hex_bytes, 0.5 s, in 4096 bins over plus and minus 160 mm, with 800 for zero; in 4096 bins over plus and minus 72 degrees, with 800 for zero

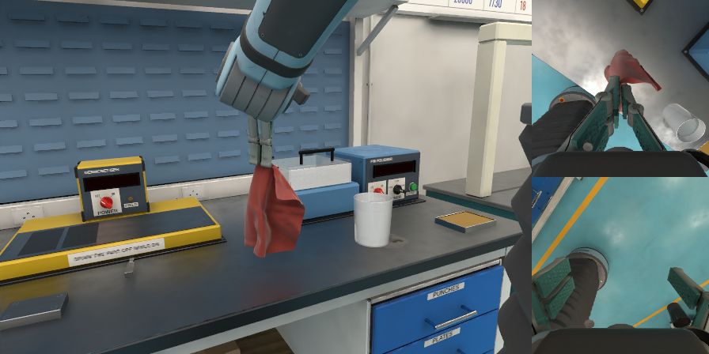R 833 58 411, 0 100 0, 93 0 -37, 120. L -11 103 669, -9 99 11, 46 -6 89, 2. Camera 339, -1 21 98, 100 4 0

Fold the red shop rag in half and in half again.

7FF8008008008008000005EB9C37EF7ED81BA28FFF
